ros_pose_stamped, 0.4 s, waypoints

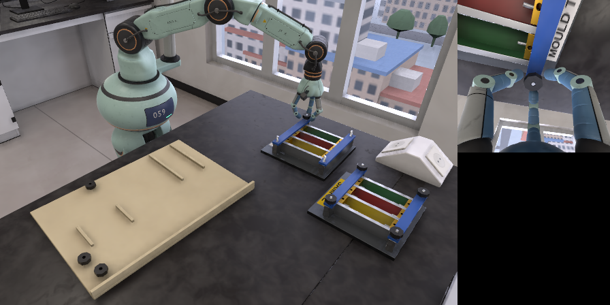R 613 287 82, 0 0 -100, -97 26 0, 39, tips 0 -28 146, 24 14 146, -24 14 147. Base. Camera 1166 -777 733, -54 61 -58, 75 66 0
pose: {position: {x: 0.6125, y: 0.2867, z: 0.0818}, orientation: {x: 0.608, y: -0.794, z: -0.001, w: 0.001}}
gripper: {position: 0.0393}
thumb: {thumb_x: 0.0000, thumb_y: -0.0276, thumb_z: 0.1462}
index: {index_x: 0.0240, index_y: 0.0138, index_z: 0.1463}
middle: {middle_x: -0.0240, middle_y: 0.0136, middle_z: 0.1469}
base: {forward: 0.0000, left: 0.0000, turn_left: 0.000}

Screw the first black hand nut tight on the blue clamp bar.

pose: {position: {x: 0.6122, y: 0.2869, z: 0.0819}, orientation: {x: 0.779, y: -0.627, z: -0.001, w: 0.002}}
gripper: {position: 0.0244}
thumb: {thumb_x: 0.0000, thumb_y: -0.0206, thumb_z: 0.1462}
index: {index_x: 0.0171, index_y: 0.0104, index_z: 0.1463}
middle: {middle_x: -0.0167, middle_y: 0.0097, middle_z: 0.1459}
base: {forward: 0.0000, left: 0.0001, turn_left: 0.000}
